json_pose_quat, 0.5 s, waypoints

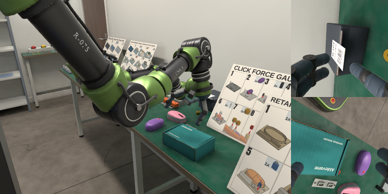R 527 74 148, -32 34 -89, -65 61 46, 108, tips 0 -63 145, 12 63 147, -12 62 147. L 745 331 97, 91 15 -39, -38 -6 -92, 30, tips 0 24 145, 12 -23 147, -12 -23 147. Base. Camera 154 -615 505, 30 89 -35, 94 -33 -5
{"right": {"position": [0.527, 0.074, 0.148], "rotation": [0.083, 0.383, -0.892, -0.224], "gripper": 0.108, "thumb": [0.000, -0.063, 0.145], "index": [0.012, 0.063, 0.147], "middle": [-0.012, 0.062, 0.147]}, "left": {"position": [0.745, 0.331, 0.097], "rotation": [0.421, -0.635, 0.539, -0.359], "gripper": 0.030, "thumb": [0.000, 0.024, 0.145], "index": [0.012, -0.023, 0.147], "middle": [-0.012, -0.023, 0.147]}, "base": [0.000, 0.000, 0.000]}

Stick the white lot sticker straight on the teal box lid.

{"right": {"gripper": 0.067, "thumb": [0.000, -0.040, 0.146], "index": [0.012, 0.041, 0.147], "middle": [-0.012, 0.041, 0.147]}, "left": {"position": [0.780, 0.337, 0.079], "rotation": [0.448, -0.614, 0.525, -0.382]}}
